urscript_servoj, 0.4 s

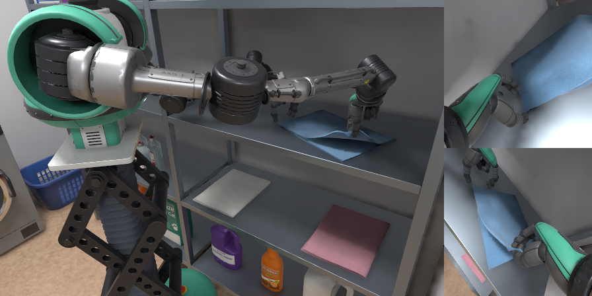R joints 78 15 -74 38 104 -61 -54, 645 -62 480, 2 4 -100, 39 92 4, 2, tips 15 39 123, 23 55 125, 6 55 124, -10 43 56, -22 42 51. L joints 26 19 -29 106 -3 -96 53, 517 169 450, 3 1 -100, -89 -45 -4, 52, tips 15 -13 125, 24 -80 125, 6 -80 125, -10 -41 66, -21 -39 59. Torso joints 380. Camera 222 -805 872, 7 88 -47, 99 -12 -7
servoj([1.3586, 0.2533, -1.2968, 0.6574, 1.8071, -1.0617, -0.9460]) # right
rq_move(251) # right
set_thumb([0.015, 0.039, 0.123]) # right
set_index([0.023, 0.055, 0.125]) # right
set_middle([0.006, 0.055, 0.124]) # right
set_ring([-0.010, 0.043, 0.056]) # right
set_little([-0.022, 0.042, 0.051]) # right
servoj([0.4599, 0.3287, -0.5066, 1.8572, -0.0547, -1.6799, 0.9255]) # left
rq_move(118) # left
set_thumb([0.015, -0.013, 0.125]) # left
set_index([0.024, -0.080, 0.125]) # left
set_middle([0.006, -0.080, 0.125]) # left
set_ring([-0.010, -0.041, 0.066]) # left
set_little([-0.021, -0.039, 0.059]) # left
set_torso([0.380])

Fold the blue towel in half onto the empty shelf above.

servoj([1.3038, 0.2669, -1.2819, 0.6551, 1.8009, -1.0330, -0.9901]) # right
rq_move(255) # right
set_thumb([0.017, 0.050, 0.119]) # right
set_index([0.023, 0.049, 0.123]) # right
set_middle([0.006, 0.051, 0.122]) # right
set_little([-0.021, 0.042, 0.051]) # right
set_thumb([0.015, -0.013, 0.124]) # left
set_index([0.023, -0.080, 0.125]) # left
set_middle([0.006, -0.080, 0.126]) # left
set_ring([-0.010, -0.041, 0.065]) # left
set_little([-0.021, -0.039, 0.060]) # left
